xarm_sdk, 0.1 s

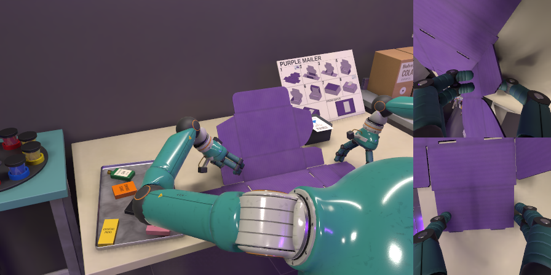R 544 -287 19, -2 31 -95, 100 6 0, 115, tips 0 -66 146, 12 66 147, -12 67 146. L 594 125 47, 4 -65 -76, 84 43 -33, 27, tips 0 24 130, 12 -21 130, -12 -20 130. Base. Camera -347 452 713, 85 -21 -48, -25 -97 -1
right.set_servo_cartesian([544.0, -287.4, 18.7, 179.9, -18.0, 93.6])
right.set_gripper_position(777)
right.move_thumb(0.0, -66.0, 145.7)
right.move_index(11.5, 66.1, 146.5)
right.move_middle(-11.5, 66.7, 146.2)
left.set_servo_cartesian([593.8, 125.1, 46.7, -156.7, 33.9, 130.8])
left.set_gripper_position(181)
left.move_thumb(0.0, 23.6, 129.7)
left.move_index(11.5, -21.3, 129.6)
left.move_middle(-11.5, -19.6, 130.2)
base.move(0.0, 0.0, 0.0)

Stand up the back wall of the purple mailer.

right.set_servo_cartesian([542.5, -288.6, 5.4, 180.3, -17.8, 93.7])
right.set_gripper_position(677)
right.move_thumb(0.0, -51.7, 148.1)
right.move_index(11.5, 66.3, 146.3)
right.move_middle(-11.5, 50.0, 150.1)
left.set_servo_cartesian([598.1, 122.3, 47.3, -151.0, 28.6, 142.6])
left.set_gripper_position(222)
left.move_thumb(0.0, 25.6, 129.9)
left.move_index(11.5, -23.7, 130.4)
left.move_middle(-11.5, -24.1, 130.3)
